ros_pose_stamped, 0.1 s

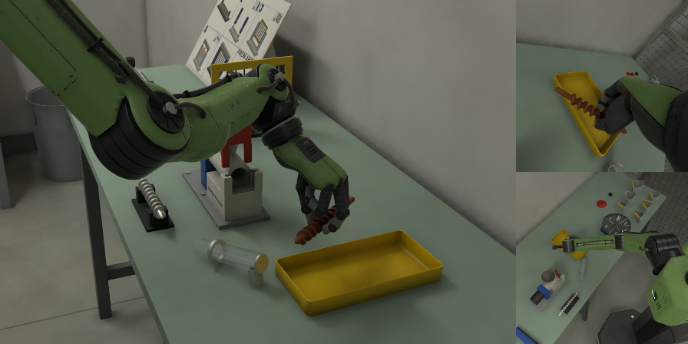R 373 -543 90, -2 -5 -100, -28 -96 5, 15, tips 15 31 124, 24 61 125, 6 61 125, -10 42 56. Camera -498 -746 615, 84 30 -45, 34 -94 1
pose: {position: {x: 0.3730, y: -0.5427, z: 0.0904}, orientation: {x: 0.990, y: -0.142, z: -0.008, w: 0.026}}
gripper: {position: 0.0147}
thumb: {thumb_x: 0.0151, thumb_y: 0.0311, thumb_z: 0.1237}
index: {index_x: 0.0241, index_y: 0.0608, index_z: 0.1249}
middle: {middle_x: 0.0057, middle_y: 0.0608, middle_z: 0.1252}
ring: {ring_x: -0.0101, ring_y: 0.0421, ring_z: 0.0557}

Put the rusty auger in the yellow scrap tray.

pose: {position: {x: 0.3751, y: -0.5545, z: 0.0892}, orientation: {x: 0.975, y: -0.219, z: -0.015, w: 0.022}}
gripper: {position: 0.0005}
thumb: {thumb_x: 0.0179, thumb_y: 0.0547, thumb_z: 0.1150}
index: {index_x: 0.0217, index_y: 0.0502, index_z: 0.1212}
middle: {middle_x: 0.0053, middle_y: 0.0493, middle_z: 0.1202}
ring: {ring_x: -0.0101, ring_y: 0.0422, ring_z: 0.0557}
